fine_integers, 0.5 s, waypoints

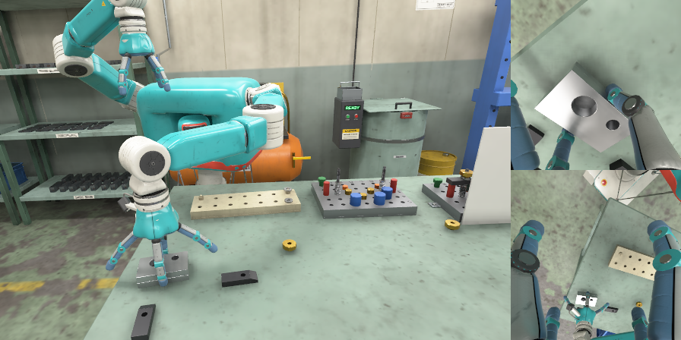R 353 39 322, 0 0 -100, 0 100 0, 126, tips 0 -73 123, 72 0 123, 0 72 123, -72 0 123. L 620 247 21, 0 0 -100, -84 -54 0, 51, tips 0 24 130, 95 0 109, 0 -41 130, -97 0 107. Base. Camera 1004 600 395, -87 -35 -36, -36 93 -4
35301,3936,32180,-7,-31394,1,12610,0,-7255,12322,7238,0,12328,0,7237,12328,-7237,0,12328,62010,24748,2136,-27587,14978,31,5116,0,2351,12999,9519,0,10853,0,-4105,13038,-9696,0,10722,0,0,0

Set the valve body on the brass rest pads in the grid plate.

35273,3945,32209,-1,-31408,0,12610,0,-7253,12323,7235,0,12329,0,7235,12329,-7235,0,12329,61757,24780,5258,-27680,14866,30,3661,0,1288,12708,9790,0,10590,0,-2484,12891,-9791,0,10631,-3,1,-1
